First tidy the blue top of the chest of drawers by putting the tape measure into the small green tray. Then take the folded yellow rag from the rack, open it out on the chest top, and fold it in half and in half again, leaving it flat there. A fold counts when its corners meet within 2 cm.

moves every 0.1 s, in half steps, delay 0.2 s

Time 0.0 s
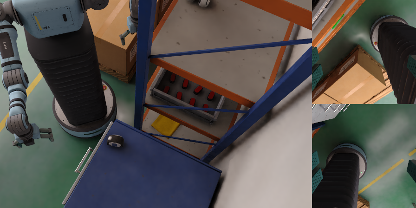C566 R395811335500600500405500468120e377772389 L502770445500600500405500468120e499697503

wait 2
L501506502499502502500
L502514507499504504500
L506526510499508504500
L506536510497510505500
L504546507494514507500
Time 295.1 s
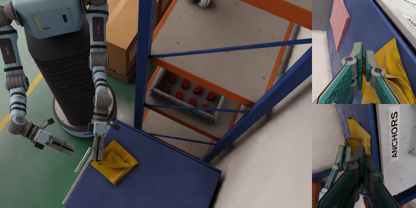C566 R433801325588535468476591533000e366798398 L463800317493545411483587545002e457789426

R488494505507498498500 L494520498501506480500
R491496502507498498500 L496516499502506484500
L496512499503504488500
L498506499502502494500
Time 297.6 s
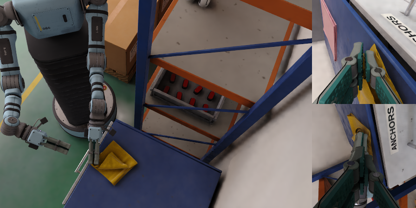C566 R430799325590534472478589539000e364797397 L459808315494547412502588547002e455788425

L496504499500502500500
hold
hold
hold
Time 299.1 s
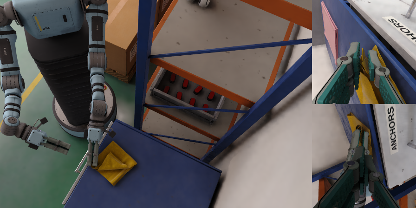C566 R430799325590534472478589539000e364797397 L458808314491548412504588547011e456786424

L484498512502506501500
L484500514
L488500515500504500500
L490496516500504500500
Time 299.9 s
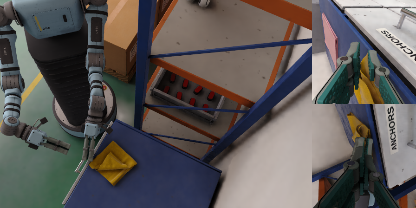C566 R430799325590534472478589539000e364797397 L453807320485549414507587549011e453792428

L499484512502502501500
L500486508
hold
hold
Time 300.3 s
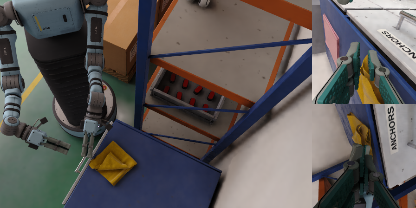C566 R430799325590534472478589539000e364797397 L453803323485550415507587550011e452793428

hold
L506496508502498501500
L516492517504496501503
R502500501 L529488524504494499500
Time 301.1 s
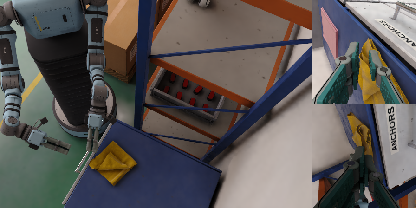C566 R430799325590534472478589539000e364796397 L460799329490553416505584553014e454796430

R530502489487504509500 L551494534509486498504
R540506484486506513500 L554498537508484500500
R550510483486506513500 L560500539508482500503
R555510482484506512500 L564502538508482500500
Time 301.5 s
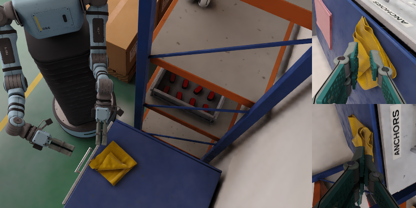C566 R435799323588536468475591534000e367796397 L468798336497557418501582557018e457798431

R555510480484506512500 L564502538510480501500
R551512481487506511500 L553502533510480501500
R548514482489508509500 L541500526510482501500
R543514485493508511500 L524500513506486500500
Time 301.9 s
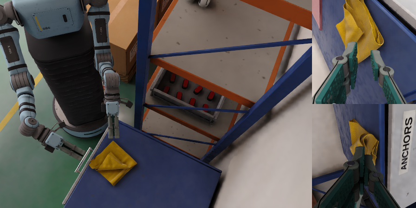C566 R448802318583540461468591525000e378789396 L482798344508562422492578561020e463800434

R542514484494508509500 L511500507504490499500
R528514489496506507500
R517516492497504505500
R509516496
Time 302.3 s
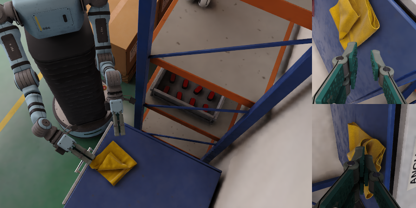C566 R456806315579543456463590523000e385782395 L485798346514564425488576563020e463800434

R502518499
R500516500
R500514500
R500512500
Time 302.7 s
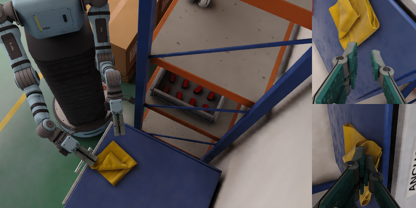C566 R457809315578543455463590522000e385780395 L485798346514565425488576563020e463800433

R500508500
hold
hold
hold
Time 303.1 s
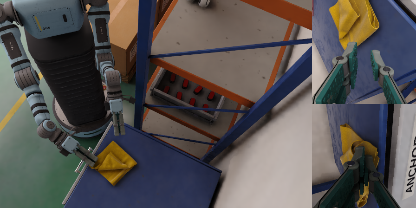C566 R457810315578543455463590522000e386779395 L485798346514565425488576563020e463800433

hold
hold
L501502496
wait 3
R501506502
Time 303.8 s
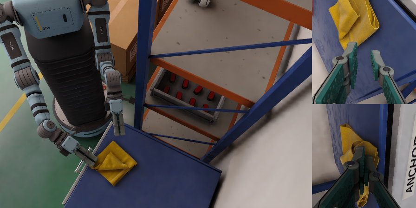C566 R457810315578543455463590522000e386779395 L485798346514565425488576563020e463800433

R503506505
R506506510
R508506515501498502500
R510506517502496501500
R512506518
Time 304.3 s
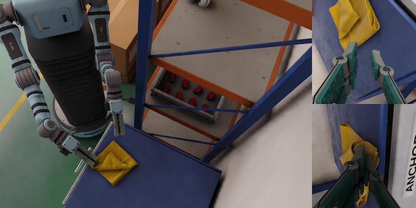C566 R458810316578543455463590522000e386782396 L485798346514565425488576563020e463800433

R512506516
R512506516500498500500
R510506515500496500500
R510506517
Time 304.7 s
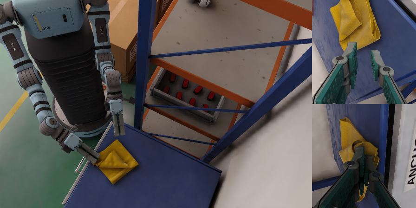C566 R460810319579543456462590521000e387785398 L485798346514565425488576563020e463800433

R509506513
R506506510501498502500
R505506505
hold
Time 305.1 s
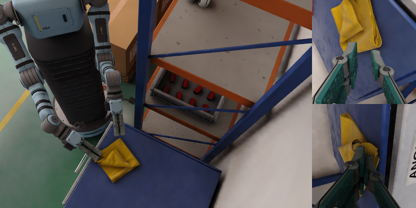C566 R461810322579543457462590520000e388787400 L485798346514565425488576563020e463800433

hold
hold
R503506505
R504506507502498501500
R507506512502496501500
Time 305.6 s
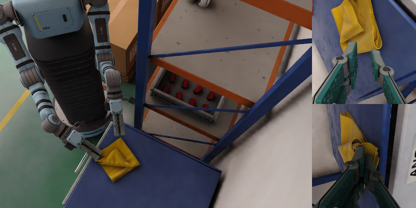C566 R462810322579543457462590520000e388788400 L485798346514565425488576563020e463800433

R508506517502496501500
R511506520502496501500
R511506520502496501500
R511506520502494501500
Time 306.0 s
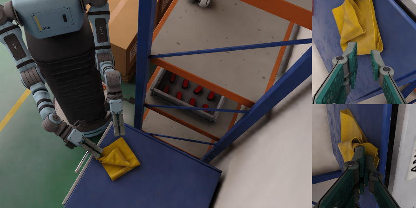C566 R463810325580543459462590520000e388789402 L485798346514565425488576563020e463800433

R509506519
R509506519500494500500
R511506520
R512506518501496502500
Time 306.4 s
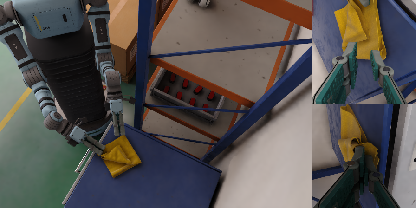C566 R464810328581543461461590519000e389791403 L485798346514565425488576563020e463800433

R510506517501496502500
R508506515502496501500
R507506512502496501500
hold
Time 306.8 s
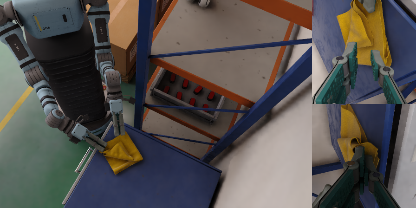C566 R466810332582543463460590517000e390793405 L485798346514565425488576563020e463800433

hold
hold
L499502498498500499500
L497506497496502499500
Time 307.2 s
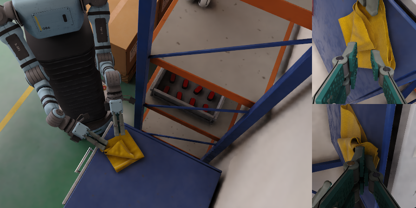C566 R467810333583543464460590517000e390793406 L485798346514565425488576563020e463800433

L495510497492506498500
L495514497488508499500
L495516495486508498500
L496516493486506498500
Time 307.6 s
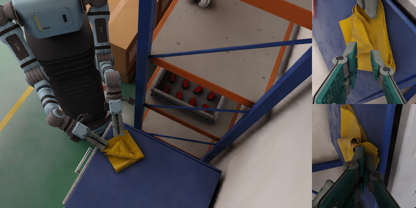C566 R467810333583543464460590517000e390793406 L484800345512560421491580560020e463803436

L496514493486506498500
L496514493488506499500
L498516493490506499500
L498514491490504499497
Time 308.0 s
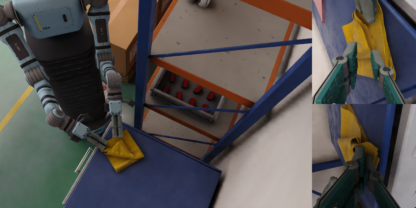C566 R467810333583543464460590517000e390793406 L483803344509553415494585552020e462807440

L501514490490504499500
L501514490490504499500
L502512492492504500500
L502508494
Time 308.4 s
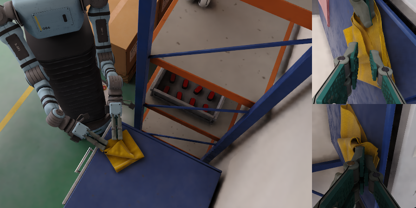C566 R467810333583543464460590517000e390793406 L483806342507547412496588546017e463809442

hold
hold
L501500498
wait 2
L499502496
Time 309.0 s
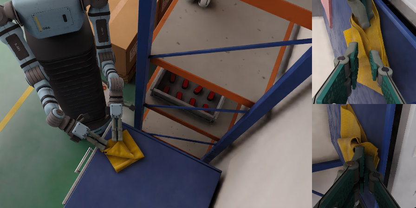C566 R467810333583543464460590517000e390793406 L483807342506545411496589545017e463810443

hold
L498502491
L499500489502500501500
L500500485504500501500
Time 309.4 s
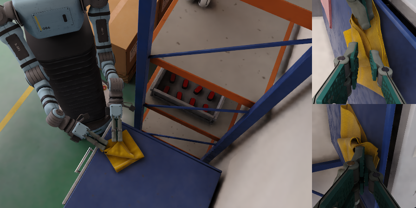C566 R467810333583543464460590517000e390793406 L483807341506545411496589545017e463809443

L500502484
L503500482502498499500
L503500482502498499500
L502500484504498501500
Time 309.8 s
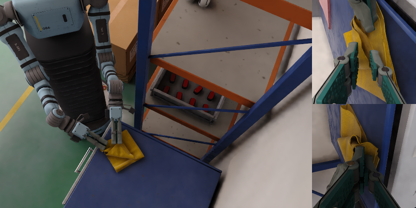C566 R467810333583543464460590517000e390793406 L482807337506547412496588547017e463807440

L502500484
L501500488502500501500
L500500492502500499495
L501502498
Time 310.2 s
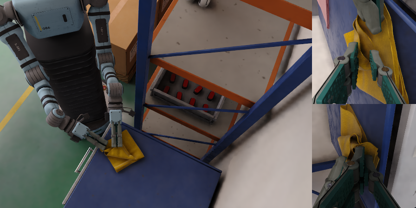C566 R467810333583543464460590517000e390793406 L483807335507548413495588548017e463805437

L502504501500498500492
L501504502
L501504502500500500495
L499506502
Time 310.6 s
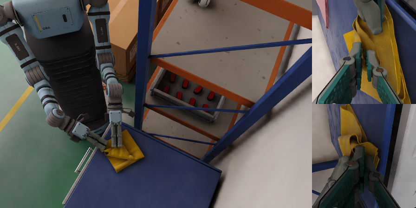C566 R467810333583543464460590517000e390793406 L483807334507549413495587549006e463804437

hold
L500502500
hold
hold
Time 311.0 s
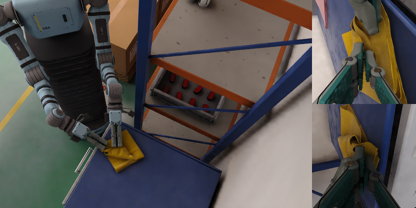C566 R467810333583543464460590517000e390793406 L483808335507549413496587549001e463804437

L502502501
hold
L500500500
L501496498502500501500
L501494496506500502500
L502492494508498502500
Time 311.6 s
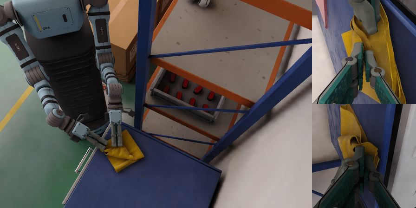C566 R467810333583543464460590517000e390793406 L483808335507549413496587549001e463804437

L502490494506498500500
L500486492506498500500
L500484492506498500500
L503484490506500502500
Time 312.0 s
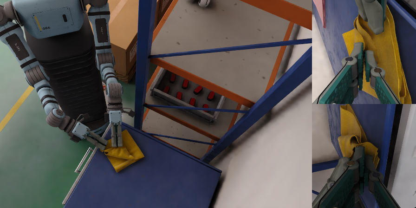C566 R467810333583543464460590517000e390793406 L483806334508553415495585553001e463801435

L502488492506500502500
L502492494
hold
hold
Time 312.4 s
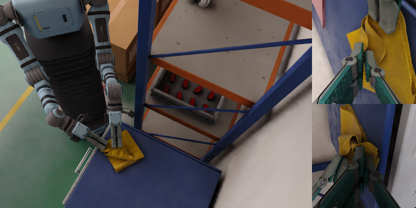C566 R467810333583543464460590517000e390793406 L483803333508556418494583556001e464797432

hold
L501498496
L502494494502502501500
L503490490504504499500
L504490486506506500500
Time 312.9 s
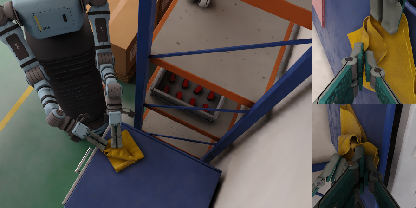C566 R467810333583543464460590517000e390793406 L483802332508556418494583556001e464796431

L503488482508508500500
L501490482506508502500
L501492482504506501500
L501494482502506501500
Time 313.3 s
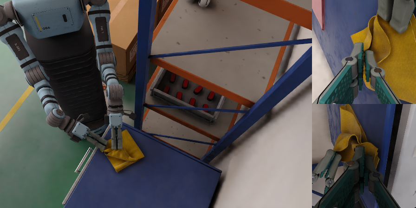C566 R467810333583543464460590517000e390793406 L483800329504560420497580560001e467790427

L501496480502508501500
L500500477500508500500
L500500475498510499500
L498500477496508499500
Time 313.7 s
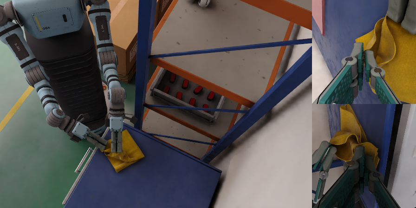C566 R467810333583543464460590517000e390793406 L483799325500562421499579562001e469783425

L500504477494508500500
L499510479494506500500
L499512479492506500500
L499514479492506500500
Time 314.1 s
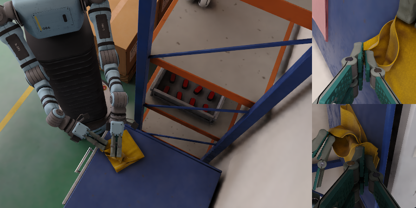C566 R467810333583543464460590517000e390793406 L483800320495559420503580559001e471778423

L499514481492506500500
L500516484492504500500
L500514485492504500500
L501514488494504500500
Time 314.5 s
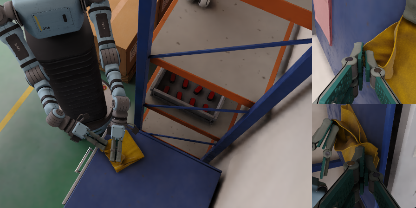C566 R467810333583543464460590517000e390793406 L482803317491555417505584555001e472775422

L500514492494502500500
L501510496
L501506496
hold
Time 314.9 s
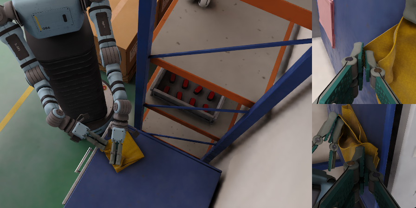C566 R467810333583543464460590517000e390793406 L482805315490551415506586551001e473772422

L501500498
L500500500500500500500
hold
hold
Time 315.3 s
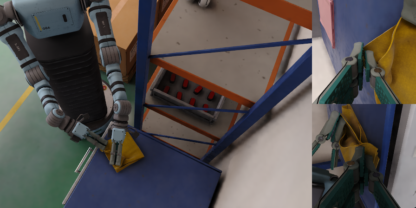C566 R467810333583543464460590517000e390793406 L482806314490551414506586550001e473770421

hold
L501500498500500500510
L499498496498500499508
L499494496
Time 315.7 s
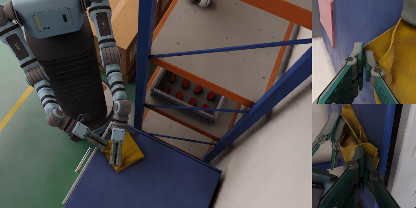C566 R467810333583543464460590517000e390793406 L482806314490550414506586550002e473771421

L499492496498498501507
L500492494498496501500
L502494494496496501513
L502498494
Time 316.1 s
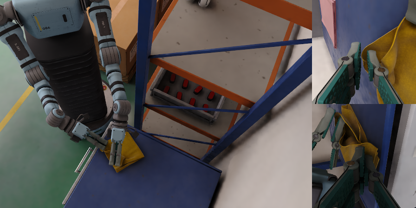C566 R467810333583543464460590517000e390793406 L482804314490549413505587549012e472771421

L502500494496498501500
L504500493494496500500
L503502495492496500500
L504502493492496500500
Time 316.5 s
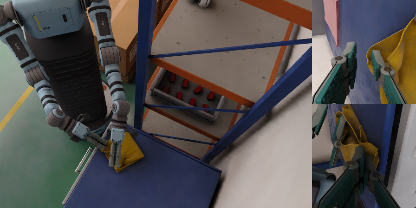C566 R467810333583543464460590517000e390793406 L482803313492546412503589546022e472772421

L506504493491496502500
L506502493489494501500
L506502493490494499500
L505502495492496500500
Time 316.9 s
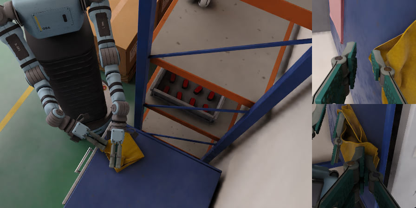C566 R467810333583543464460590517000e390793406 L483804312494541409502591541022e471774422

L505502495
L503502497498498499500
hold
hold
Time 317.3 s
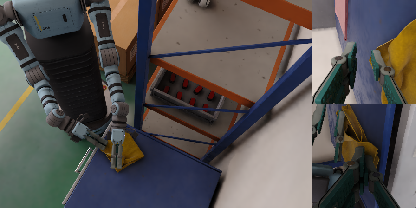C566 R467810333583543464460590517000e390793406 L484804311497537407501593537022e471774422

hold
L498502499
L494502498
L491500495
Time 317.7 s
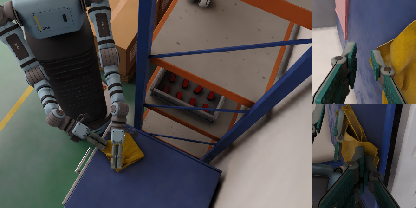C566 R467810333583543464460590517000e390793406 L484804311497536407501593536022e471775422

L489496495500500500497
L489494495502500501500
L492494498504500501497
L496490499506502500500
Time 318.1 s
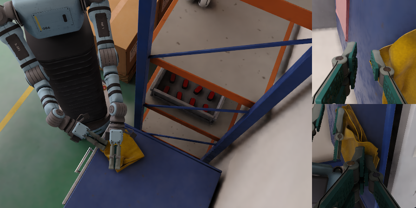C566 R467810333583543464460590517000e390793406 L481803310497537407501593537019e470774421

L498486499508502500500
L498478501510500501500
L498474506514500502495
L498476508515498500500
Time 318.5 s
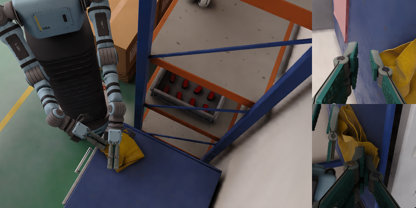C566 R467810333583543464460590517000e390793406 L480800310497542409501591542018e469772421

L500480508513496499500
L501484511513494499500
L504486516512494501497
L509488519512494501500
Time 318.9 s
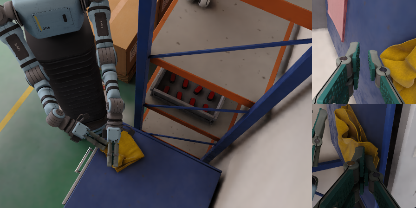C566 R467810333583543464460590517000e390793406 L480796312499550413500587550013e468771420

L513490522515494500500
L516490525515494500500
L518494526512494501500
L517498521510496501500
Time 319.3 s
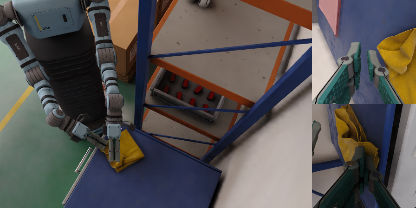C566 R467810333583543464460590517000e390793406 L483793317503558418497582558010e468773421

L510500515508496500503
L506500508504498499503
L501502502502500501503
L501502498500500500495
